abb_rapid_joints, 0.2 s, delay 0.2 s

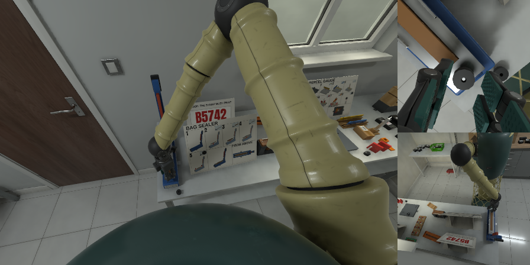R joints 117 -4 39 119 -85 -32 164, 500 96 126, 0 0 -100, -83 -55 0, 36. Torso joints 802. Base. Head -8 49. Camera 128 -10 848, 65 -9 -76, -13 -99 0
MoveAbsJ [117.5,-4.3,38.6,119.5,-84.8,-31.7,163.8], vmax, fine, tool0;
g_MoveTo 36.1;
Set_torso [802.4];
Set_base [0.0,0.0,0.0];
Set_head [-7.6,49.1];

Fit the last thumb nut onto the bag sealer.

MoveAbsJ [120.9,-5.3,39.1,125.5,-91.7,-31.3,156.4], vmax, fine, tool0;
g_MoveTo 40.1;
Set_base [-0.1,0.0,0.0];
Set_head [-7.7,48.9];
